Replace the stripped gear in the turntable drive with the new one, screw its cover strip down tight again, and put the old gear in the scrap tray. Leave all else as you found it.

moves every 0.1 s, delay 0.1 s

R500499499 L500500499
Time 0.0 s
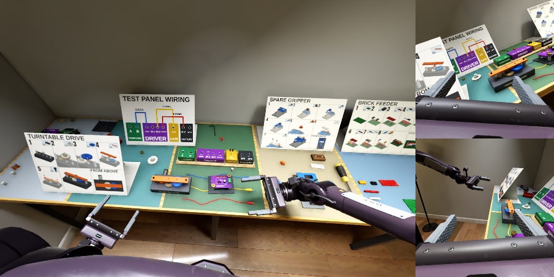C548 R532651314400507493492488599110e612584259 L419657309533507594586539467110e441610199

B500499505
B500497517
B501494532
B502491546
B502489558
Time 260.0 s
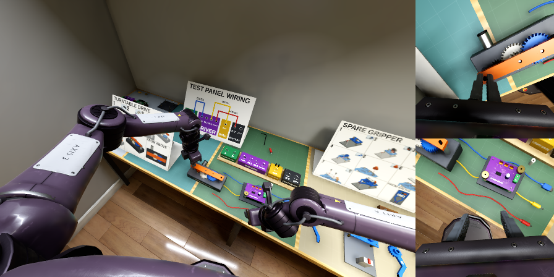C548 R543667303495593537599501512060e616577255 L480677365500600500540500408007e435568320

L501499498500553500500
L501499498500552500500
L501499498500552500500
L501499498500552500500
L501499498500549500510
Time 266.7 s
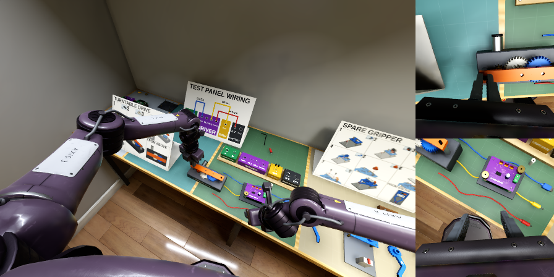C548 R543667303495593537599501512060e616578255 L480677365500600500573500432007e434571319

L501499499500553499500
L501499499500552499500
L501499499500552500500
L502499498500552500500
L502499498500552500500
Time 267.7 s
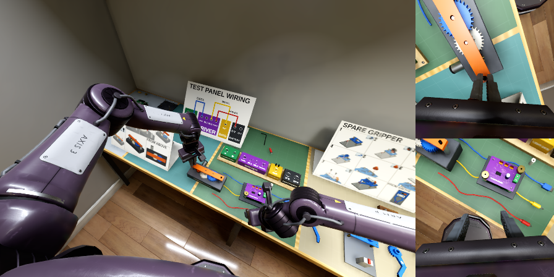C548 R543667303495593537599501512060e616577255 L480677365500600500413500451009e442557321

L499499499500496500500
L499500499500477500500
L499500499500457500500
L498500499500449500500
L499499499500448500500
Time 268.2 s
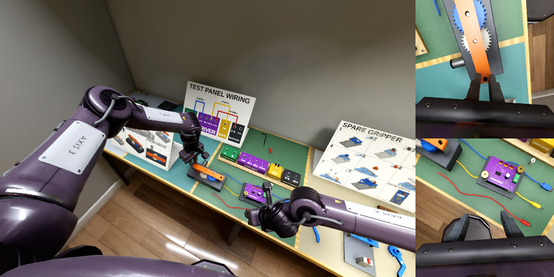C548 R543667303495593537599501512060e616577255 L480677365500600500433500425015e440559321

L499499499500448500500
L499499499500448500500
L499499498500448500500
L499499498500448500500
L499500499500448500500
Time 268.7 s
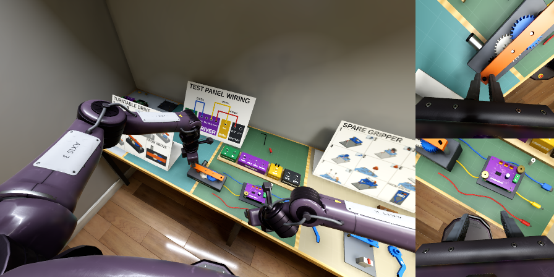C548 R543667303495593537599501512060e616577255 L480677365500600500527500404015e435567320

L500500499500448500500
L500499498500448500500
L499499499500448500500
L499499499500448500500
L500499498500448500500
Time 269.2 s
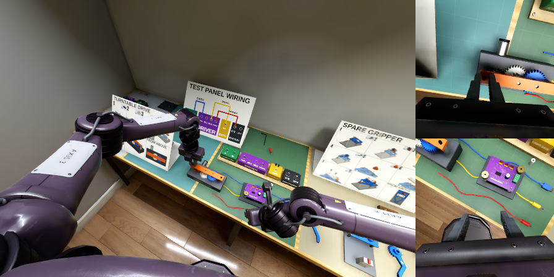C548 R543667303495593537599501512060e616577255 L480677365501600500596500472015e432574318

L500499498500448500500
L499500499500448500500
L499500499500448500500
L500499499500448500500
L500499498500448500500
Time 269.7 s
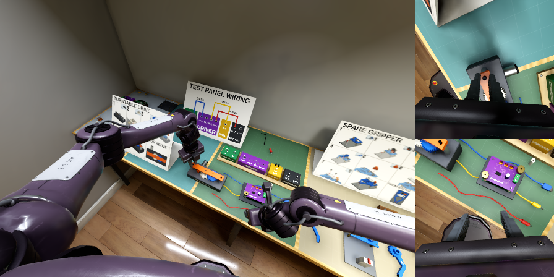C548 R543667303495593537599501512060e616577255 L480677365501600501575499566015e431580315

L500499498500448500500
L499499498499448500500
L500499499500448500500
L500499499500448500500e505505498
L500500498500448500500
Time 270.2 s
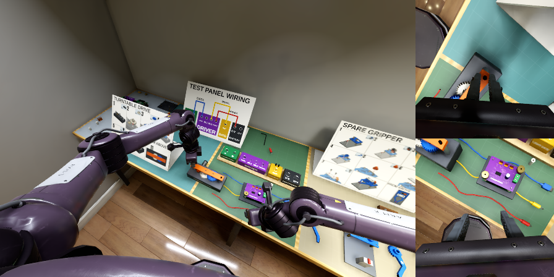C548 R543667303495593537599501512060e616577255 L480676365500600500484500599015e431585313

L500499499500448500500
L499499498500451500500
L499499499500470500500
L499500499500490500500
hold
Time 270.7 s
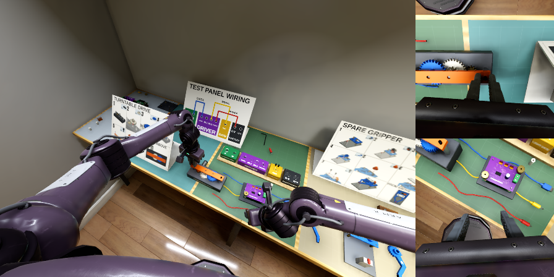C548 R543667303495593537599501512060e616578255 L480677365500600500415500553015e432589311

L500499499500500500485
hold
hold
hold
hold
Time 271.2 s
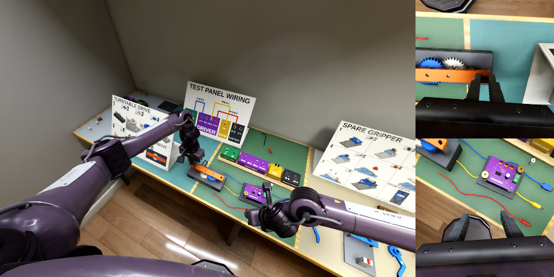C548 R543667303495593537599501512060e616578255 L480677365500600500414500551010e432589311

hold
hold
hold
L500499498500523499500
L500499498500545499500
L500499498500552500500
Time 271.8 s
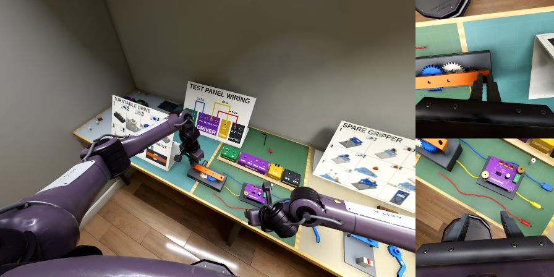C548 R543667303495593537599501512060e616577255 L480677365500600500429500570007e432588311

L500499498501552500500
L500499498501552500500
L500499498500552500500
L500499498500552500500
L500499498500552500500
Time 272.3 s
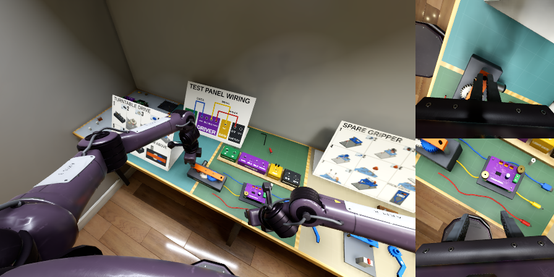C548 R543667303495593537599501512060e616577255 L480677365500600500521500598007e431584313

L500499499500552500500e505487506
L500499499500552500500
L500499499501552500500
L500499499501552500500
L500499499500552500500
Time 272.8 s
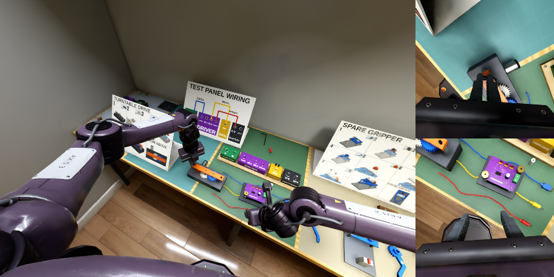C548 R543667303495593537599501512060e616577255 L480677365500600500594500535007e432578316

L500498499500552500500
L501499499501553500500
L501499499501553500500
L501498499500552500500
L501498499500552499500
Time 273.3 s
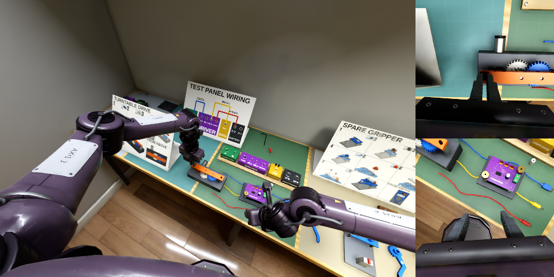C548 R543667303495593537599501512060e617577255 L480677365500600500579501439007e434572318

L501498499500552499500
L501498499500552500500
L501498499500552500500
L501498499500552500500
L502498499500552499500e511485502
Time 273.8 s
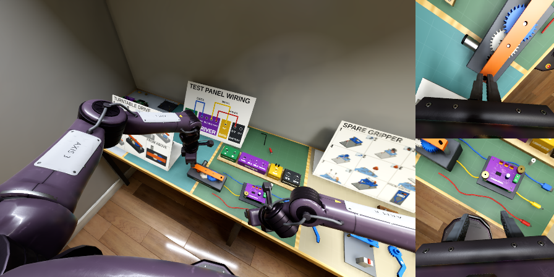C548 R543667303495593537599501512060e616577255 L480677365500600500491500400007e436566320

L502498498500552499500
L502498498501552500500
L501498498501549500500
L501498498500530500500
L500498499500510500500
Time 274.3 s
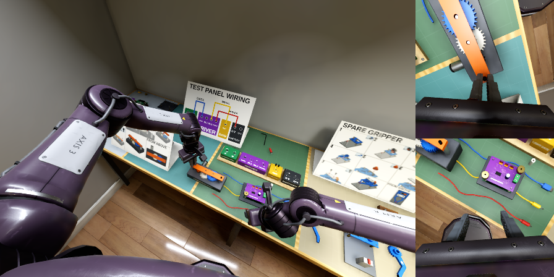C548 R543667303495593537599501512060e616577255 L480677365500600501414500448008e441558321

hold
hold
L500498499500500500510
L500498499500500500507
hold
L500499499
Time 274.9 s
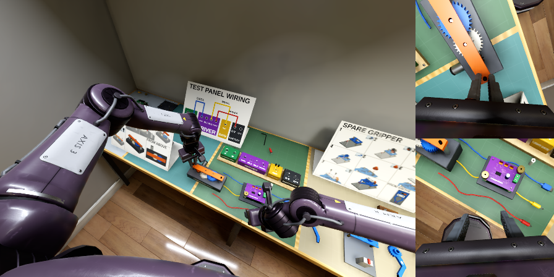C548 R543667303495593537599501512060e616577255 L480677365500600500412500452017e441557321

hold
hold
hold
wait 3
L499497499500486500500
L499494499500471500500
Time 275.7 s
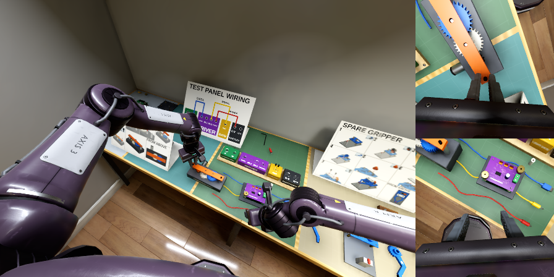C548 R543667303495593537599501512060e616577255 L480677365500600500414500449014e441557321

L499493499500459500500
L499491498501452499540
L496484499505456498540
L490479498509463497540
L476482494512461495540
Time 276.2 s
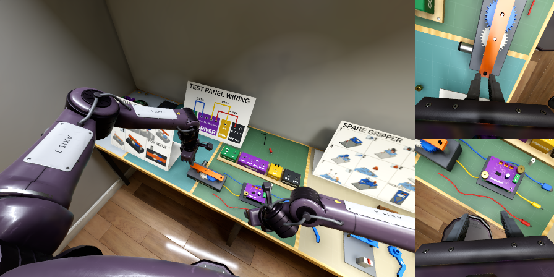C548 R543667303495593537599501512060e616577254 L479671365501600506475506403018e433559320

L463488491515455492535
L457495490516452488500
L459500490515454485500
L467500492512461485500e460507473
L477497495510470487500
